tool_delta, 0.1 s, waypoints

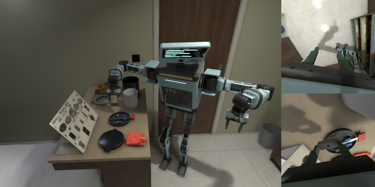R -266 777 1211, -2 95 -33, 100 -1 -10, 60. L 546 732 788, -1 100 0, -87 -1 50, 60. Base. Camera 1773, -2 50 87, 100 5 0

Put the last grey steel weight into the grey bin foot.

R468527529495495483490 L500500500501500500500 B500500500
